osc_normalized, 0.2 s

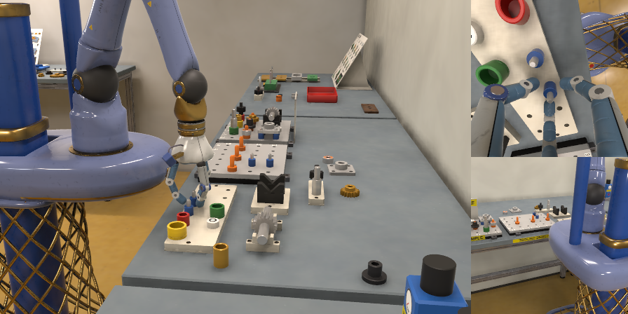R 334 -149 20, 0 0 -100, -65 76 0, 34, tips 0 -25 147, 22 13 147, -22 12 147. Base. Camera 578 -1182 446, -14 94 -30, 99 14 -1

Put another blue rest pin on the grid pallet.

[0.000, -0.005, 0.000, 0.000, 0.000, 0.000, 0.55, 0.000, 0.013, 0.000, -0.013, -0.006, 0.000, 0.007, -0.006, 0.000, 0.000, 0.000, 0.000]
